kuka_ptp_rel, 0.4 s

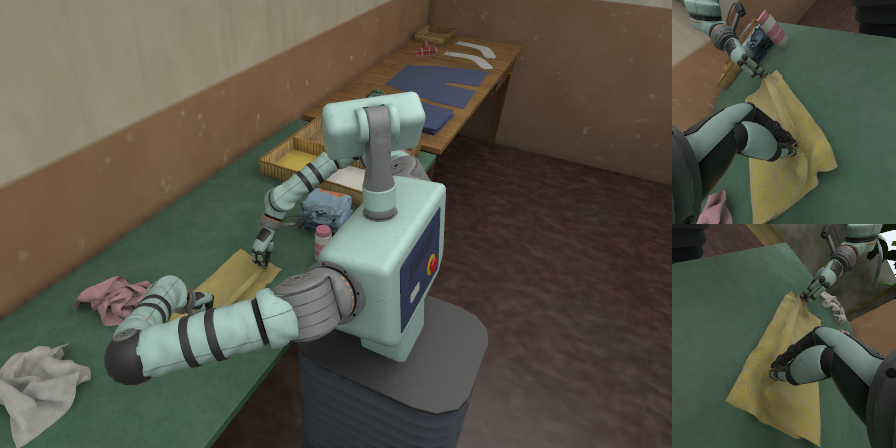R joints 69 61 -86 104 109 -38 -27, 441 -131 46, 0 0 -100, 15 99 0, 0, tips 14 34 105, 18 43 106, 3 37 104. L joints 69 59 -83 101 112 -42 -31, 447 124 46, 1 0 -100, -9 100 0, 0, tips 10 -35 105, 18 -40 105, 3 -40 105. Torso joints 250. Base. Camera -245 737 1016, 37 -71 -60, -88 -47 2

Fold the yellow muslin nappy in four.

R: PTP_REL {A1 -2.70, A2 -1.65, A3 -0.65, A4 -1.53, A5 -2.63, A6 2.20, A7 -1.17}
R: GRIP(0.2)
L: PTP_REL {A1 -1.99, A2 -1.54, A3 -1.67, A4 -1.46, A5 -2.07, A6 2.95, A7 -1.82}
SET_torso({t1 1.4})
